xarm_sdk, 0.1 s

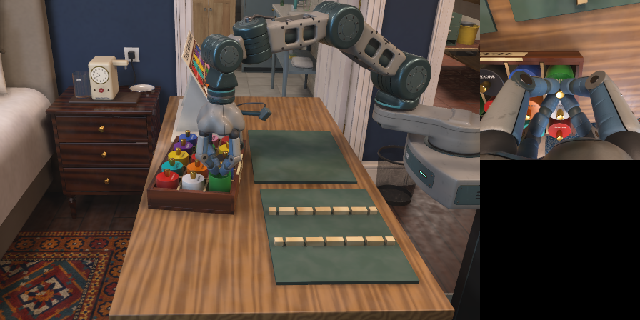R 674 132 101, 0 1 -100, 79 61 1, 8, tips 0 -14 156, 13 0 155, 0 14 155, -14 0 155. Base. Camera 684 1111 585, -5 -90 -43, -100 4 2
arm.set_servo_cartesian([673.6, 131.9, 101.4, 179.6, -0.1, 127.5])
arm.set_gripper_position(44)
arm.move_thumb(0.0, -13.7, 155.5)
arm.move_index(13.3, 0.0, 154.8)
arm.move_middle(0.0, 13.6, 155.2)
arm.move_ring(-13.8, 0.0, 155.1)
base.move(0.0, 0.0, 0.0)

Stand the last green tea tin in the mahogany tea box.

arm.set_servo_cartesian([673.8, 131.9, 96.2, 179.6, -0.1, 127.5])
arm.set_gripper_position(0)
arm.move_thumb(0.0, -6.7, 152.1)
arm.move_index(0.3, -2.0, 147.5)
arm.move_middle(-1.0, 1.8, 148.9)
arm.move_ring(-0.8, -2.0, 148.1)
